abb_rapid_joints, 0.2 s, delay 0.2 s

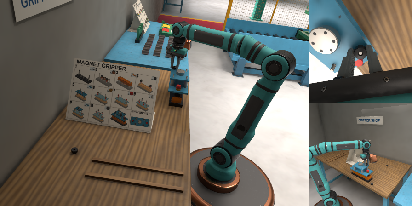R joints 44 -14 107 0 86 76, 387 -317 168, 1 0 -100, 87 -50 1, 24. Base. Camera 623 1075 745, -9 -85 -52, -99 4 11
MoveAbsJ [44.3,-13.8,107.0,0.2,86.5,75.7], vmax, fine, tool0;
g_MoveTo 24.3;
Set_base [0.0,0.0,0.0];

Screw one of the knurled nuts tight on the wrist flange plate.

MoveAbsJ [44.1,-13.7,107.0,-0.1,86.5,133.9], vmax, fine, tool0;
g_MoveTo 0.0;
Set_base [0.0,0.2,0.0];
